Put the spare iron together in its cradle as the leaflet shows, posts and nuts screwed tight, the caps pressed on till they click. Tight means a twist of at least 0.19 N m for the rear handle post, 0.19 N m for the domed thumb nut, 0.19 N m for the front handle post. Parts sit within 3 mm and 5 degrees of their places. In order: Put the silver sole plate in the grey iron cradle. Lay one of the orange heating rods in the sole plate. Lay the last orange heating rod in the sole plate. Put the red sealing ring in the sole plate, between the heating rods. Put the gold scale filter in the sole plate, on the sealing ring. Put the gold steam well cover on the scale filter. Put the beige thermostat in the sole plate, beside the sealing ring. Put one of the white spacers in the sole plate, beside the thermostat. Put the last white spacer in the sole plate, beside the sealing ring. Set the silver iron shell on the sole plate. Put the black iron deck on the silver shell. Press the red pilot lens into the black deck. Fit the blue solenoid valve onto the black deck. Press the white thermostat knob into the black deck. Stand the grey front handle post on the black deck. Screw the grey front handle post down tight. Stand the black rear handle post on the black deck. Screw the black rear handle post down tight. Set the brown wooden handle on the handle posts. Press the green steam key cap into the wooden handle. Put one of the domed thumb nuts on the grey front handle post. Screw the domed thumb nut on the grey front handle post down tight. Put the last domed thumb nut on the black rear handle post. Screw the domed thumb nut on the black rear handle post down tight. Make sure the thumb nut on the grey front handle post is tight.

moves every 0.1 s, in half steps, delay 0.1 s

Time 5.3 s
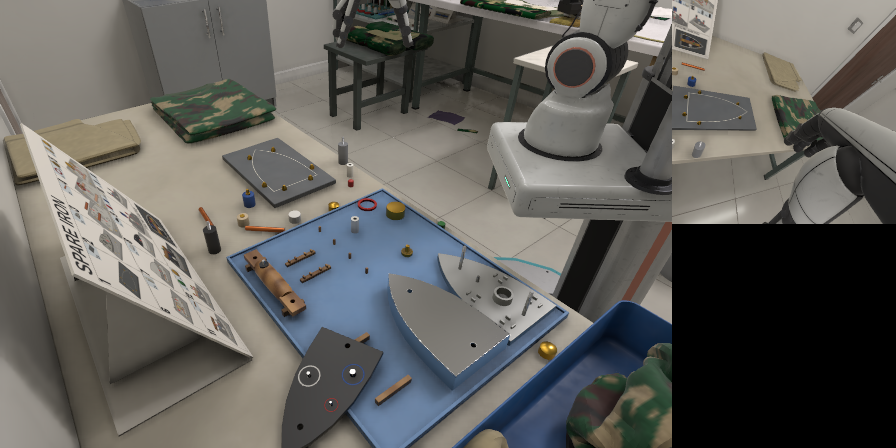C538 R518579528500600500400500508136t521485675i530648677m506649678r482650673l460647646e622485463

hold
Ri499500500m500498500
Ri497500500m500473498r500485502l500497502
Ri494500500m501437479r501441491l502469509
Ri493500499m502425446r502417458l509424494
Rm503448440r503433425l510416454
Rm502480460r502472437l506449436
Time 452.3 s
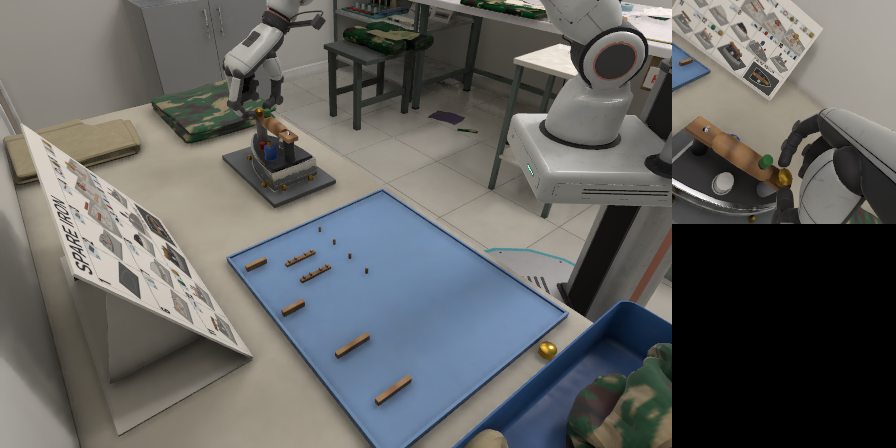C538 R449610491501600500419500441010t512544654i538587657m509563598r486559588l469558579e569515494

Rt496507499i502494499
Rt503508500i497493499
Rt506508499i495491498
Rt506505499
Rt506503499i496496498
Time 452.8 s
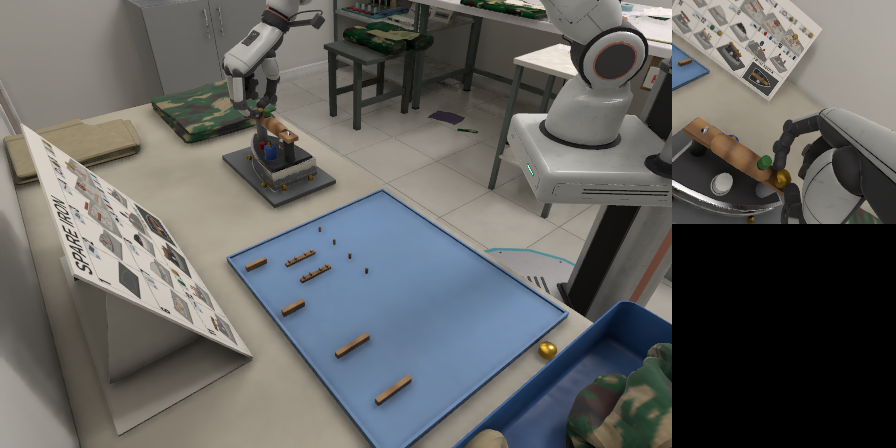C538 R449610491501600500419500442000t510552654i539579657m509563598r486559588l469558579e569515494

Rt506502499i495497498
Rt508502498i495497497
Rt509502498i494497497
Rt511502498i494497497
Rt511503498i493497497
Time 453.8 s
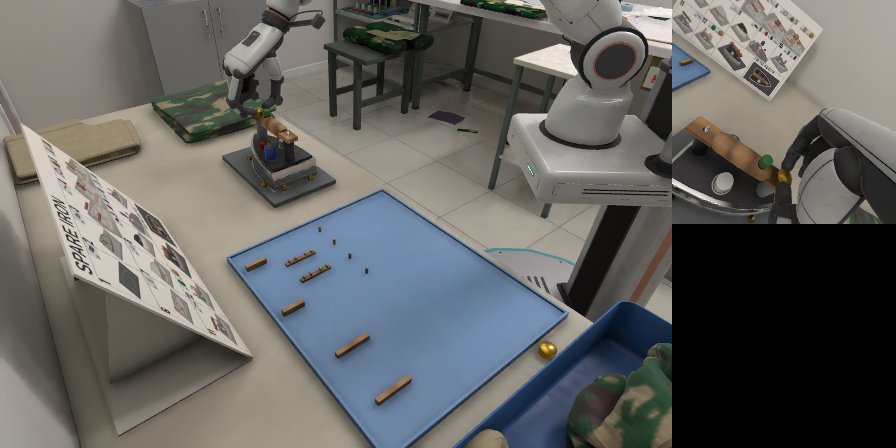C538 R449610491501600500419501441008t522546654i525586657m509563598r486559588l469558579e569515494

Rt502495500i500505500
hold
hold
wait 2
Rm500500501
Rt500500501i499501500m500499506r500498504l501498503
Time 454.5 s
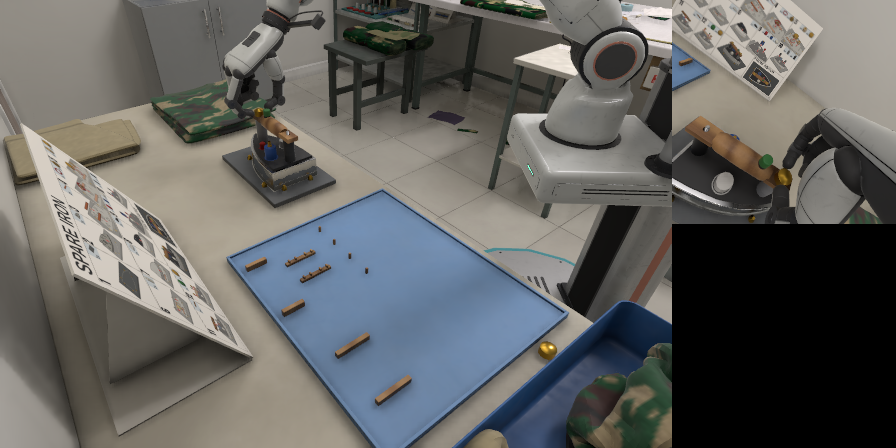C538 R449610491501600500419500441015t524541654i525591657m509563599r486559588l469558579e569515494

Rm499499507r500497505l501498504
Rl501498504
Rr500500503
R502494500
R504470498
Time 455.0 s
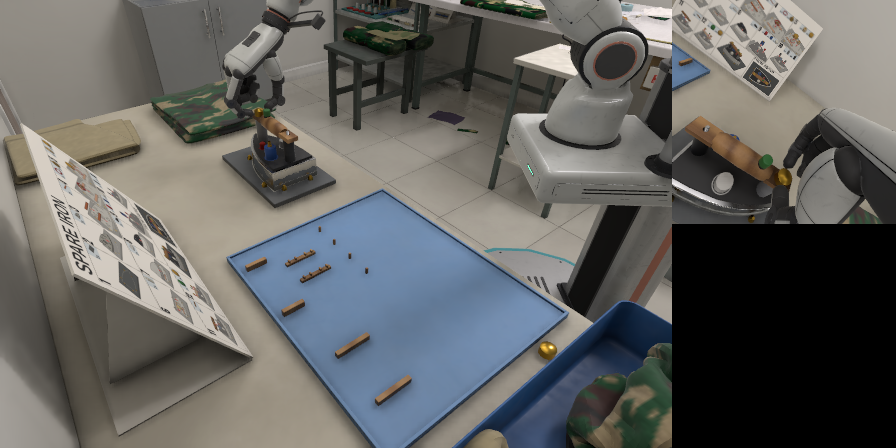C538 R449610491501600500419500441015t524541655i524592657m508562605r486557594l470555584e569515494

R508444492
R525428473
R544434450
R559452430
R567474423
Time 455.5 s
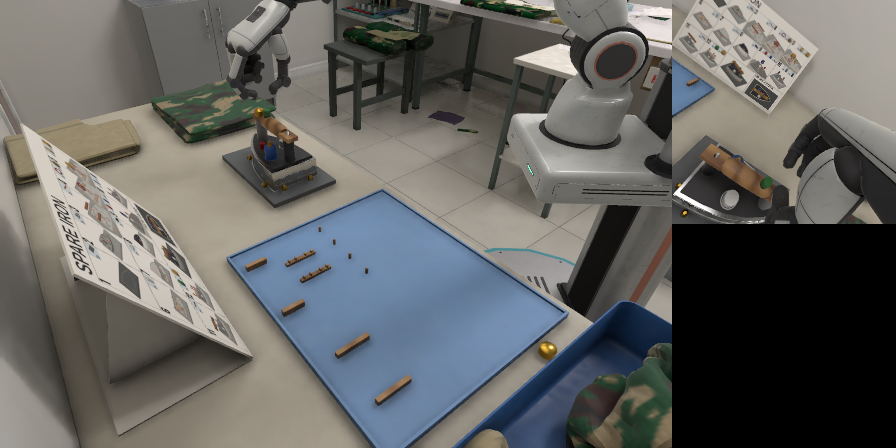C538 R457595481500600500419500442015t524541655i524592657m508562605r486557594l470555584e580504489

R572494419500498498500
R572504419
R572508417
R572508417
R572508419
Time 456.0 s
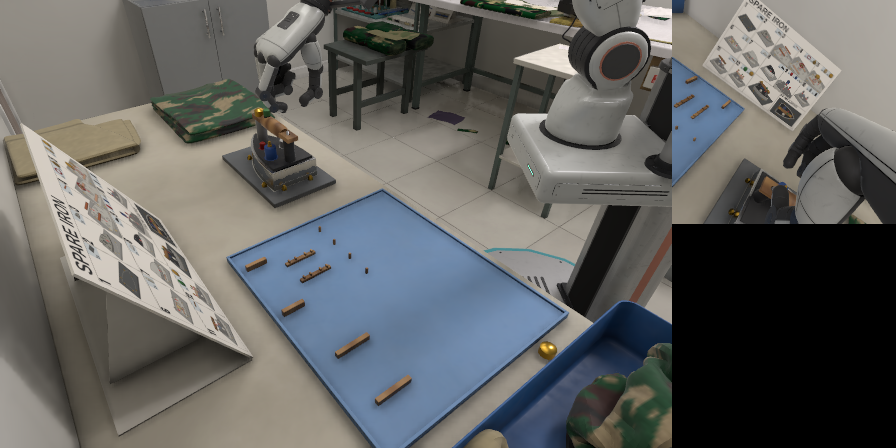C538 R477595458500600500419500441015t524541655i524592657m508562605r486557594l470555584e597493480

R572508419
R574510419
R572510419500498500500
R574510417
R574508419
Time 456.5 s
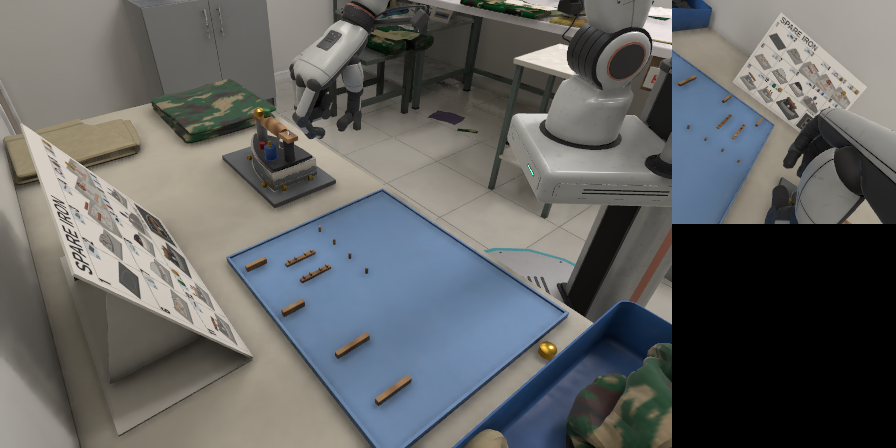C538 R496599435500600501419500441015t524541655i524592657m508562605r486557594l470555584e611488476

R571508421498498498500
R570508419
R570508419
R572508419
R571508421
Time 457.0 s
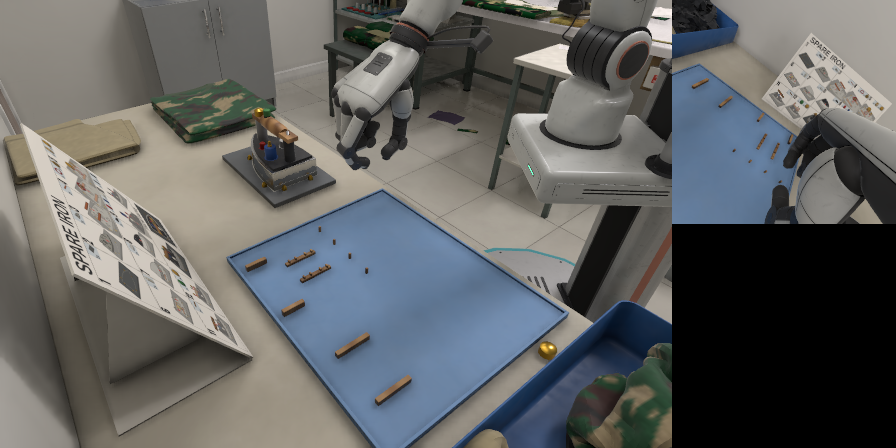C538 R515601413500600501420500440015t524541655i524592657m508562605r486557594l470555584e621486474

R574508419
R571508421
R569508421
R570508419
R572508419
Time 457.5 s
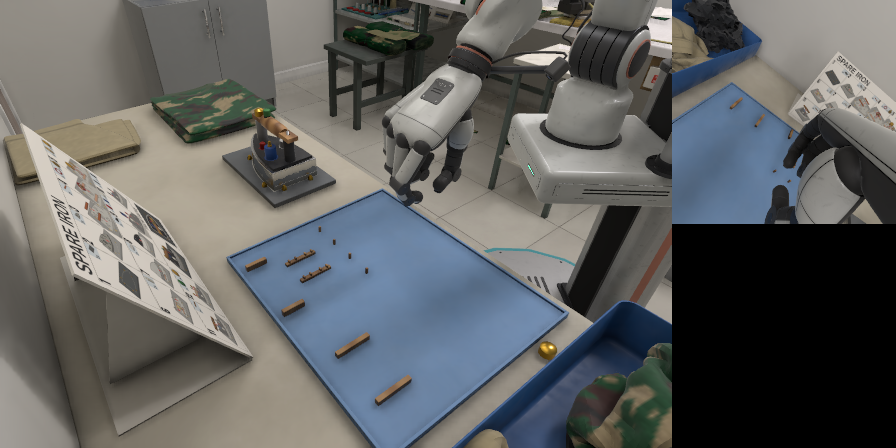C538 R535604390500600501420500440015t524541655i524592657m508562605r486557594l470555584e625486472

R574510419498498498500
R571512421
R571512421
R569514421
R569522421
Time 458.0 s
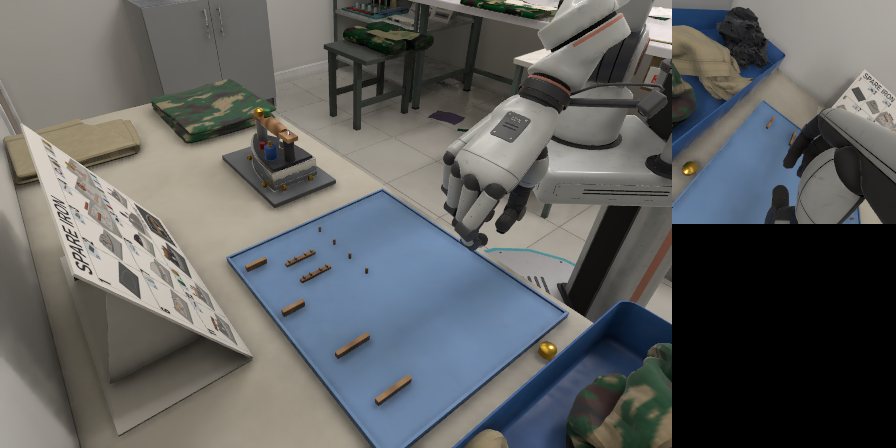C538 R554608367500600501420500440015t524541655i524592657m508562605r486557594l470555584e624487465

R567534425
R561552433
R551568442498498500500
R536580457
R523584473
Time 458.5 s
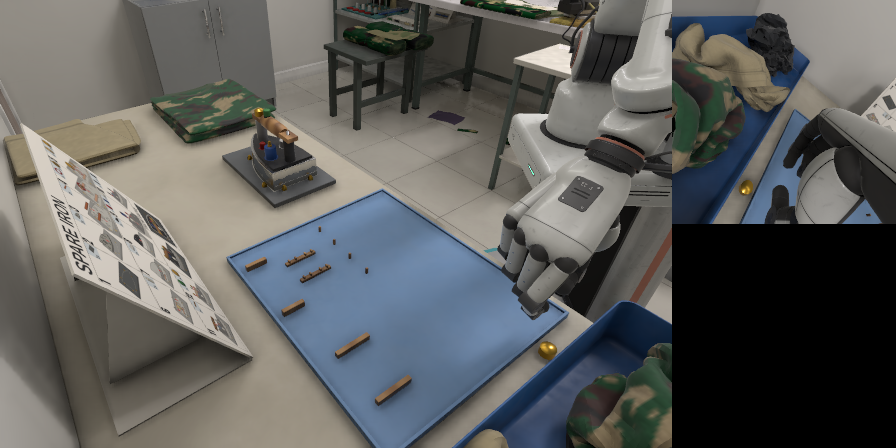C538 R569623350500600501421501439015t524541655i524592657m508562605r486557594l470555584e621492447

R513572489
R506552498
R500526502
hold
hold
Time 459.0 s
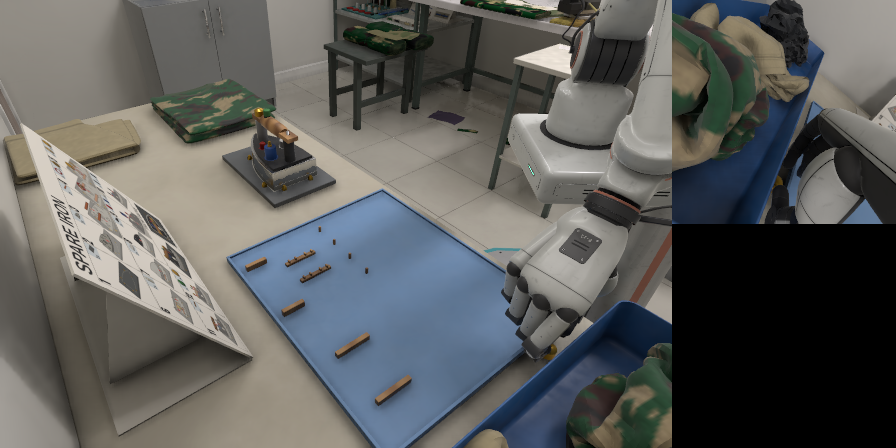C538 R571636348500600500421500439015t524541655i524592657m508562605r486557594l470555584e619496439

hold
hold
hold
R498498504
hold
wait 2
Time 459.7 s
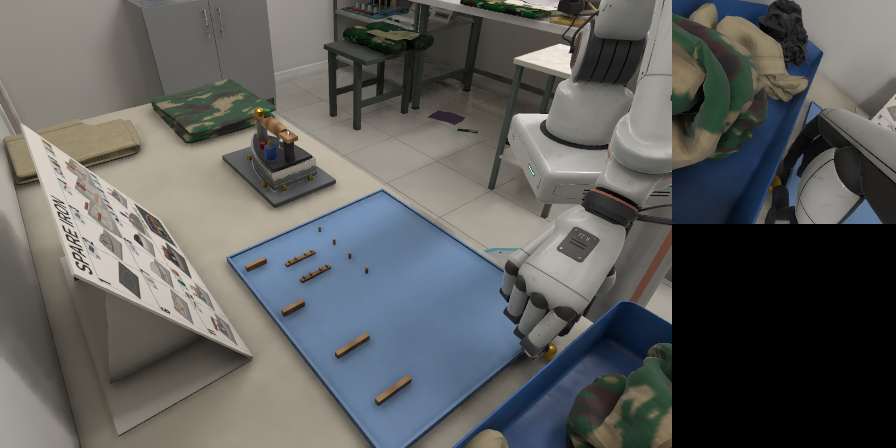C538 R571636348500600500421500439015t524541655i524592657m508562605r486557594l470555584e619496440

R500502502t500498500i500502500
R502506504
R502508504t500499500
R502508502
R502510502
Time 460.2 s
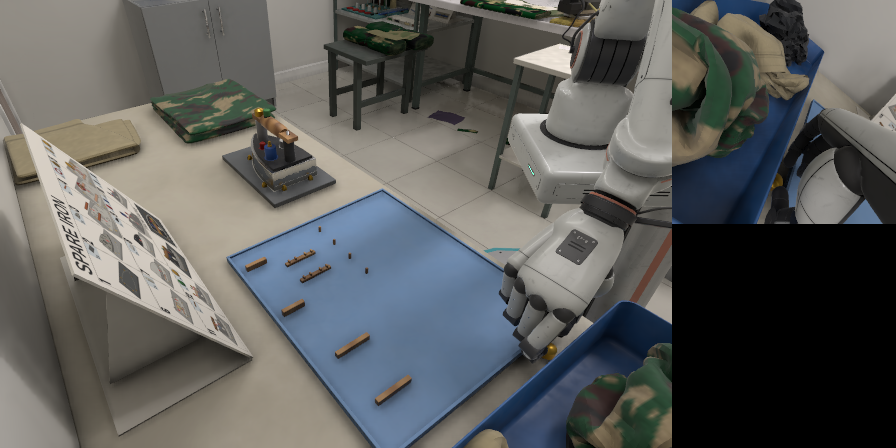C538 R571637348500600500421500439018t524539655i524594657m508562606r486557594l470555584e618497439

R502510502
R500510502
R500510502
R500510502
R500508502
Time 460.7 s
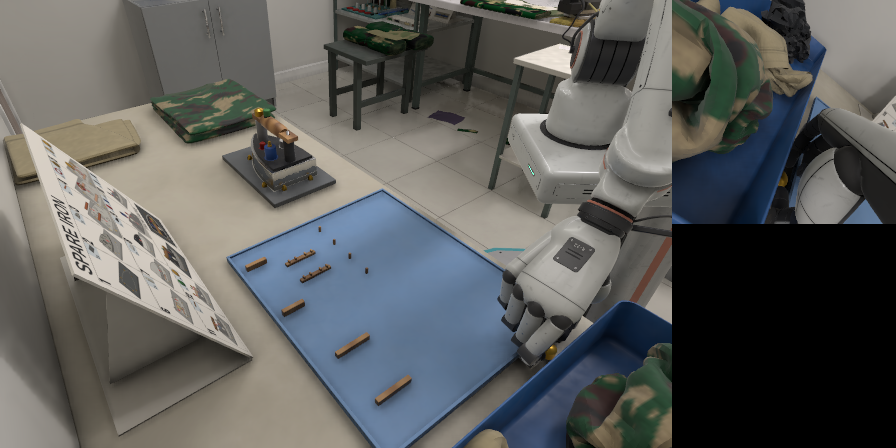C538 R571641348500600500421500439018t524539655i524594657m508562606r486557594l470555584e618498436

R500508502
R500506502
hold
hold
Rt501503500i500497500
Rt500506500i500495500
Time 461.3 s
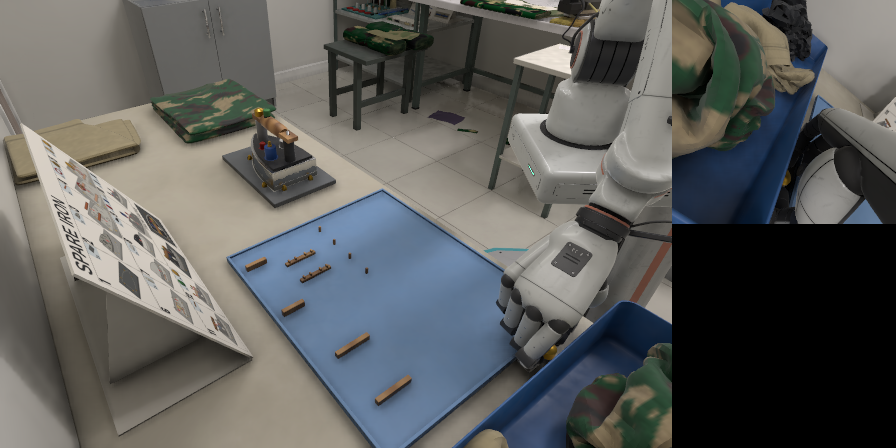C538 R571642349500600500421500439017t524540655i525594657m508562606r486557594l470555584e617499436

Rt500505500i500495500
Ri501494500
Rt500501500i500494500
Rt500501500i500494500
R500500500t500499499i500498499r500500499
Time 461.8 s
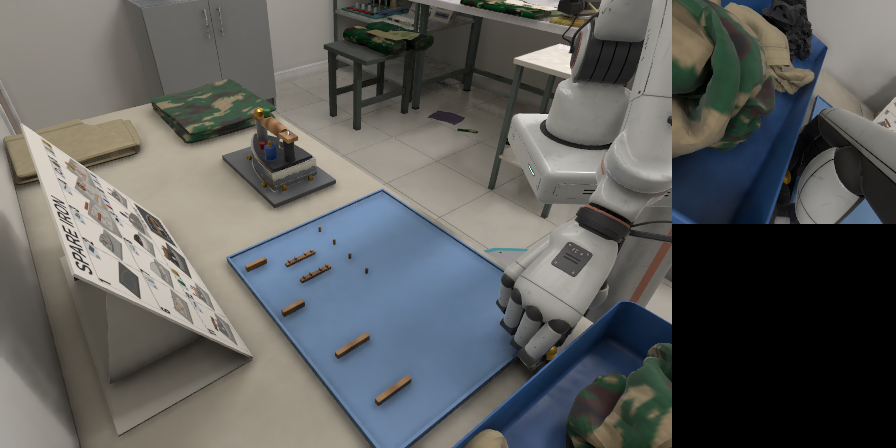C538 R571642348500600500421500439009t524545655i525587657m508562605r486557594l470555584e617498436

Rt501501498i501497497m500500498r500500497l500501498
Rt501504498i501496497m500500495r500500496l501500496
Rr500500496l501501496
Rt500505499i500496499m500500495r500500496l501501496
Rm500500496r499500496l501501496
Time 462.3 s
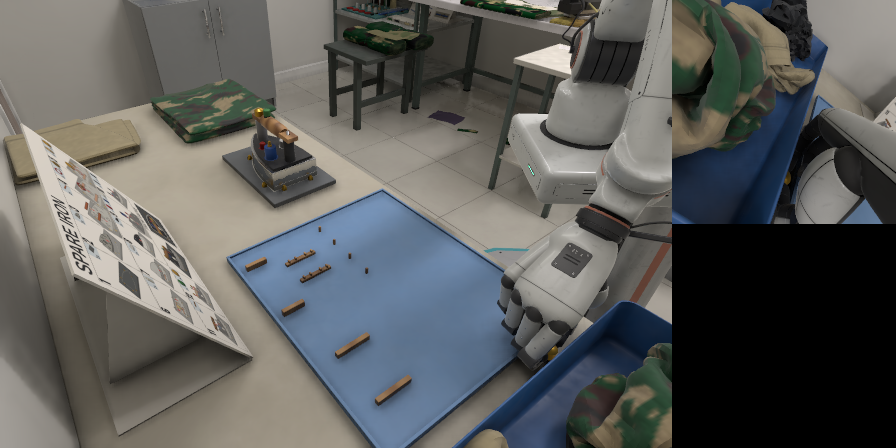C538 R571642348500600500421500439008t525545654i526586656m509562600r486557589l470556580e617499435

Ri500495499m500500496r499500496l500501497
R500494502t501505498i501495498m500500496r500501496l500501497
R498474504m500500496r500501496l500501497
R492448508i501495498m500500496r500501496l500501497
R473430523m501500496l500501497
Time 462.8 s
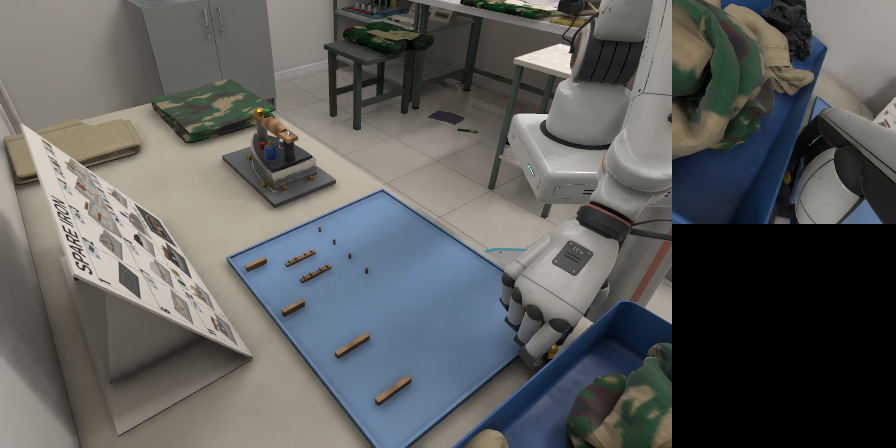C538 R571639349500600500421500439007t525545654i525585657m509562593r486558583l470558575e618496439

R454426540m500501497r499502498
R436438553
R425452559t500505499m500502499r500502499l500501499
R419466565
R419472567500502500500r500502499
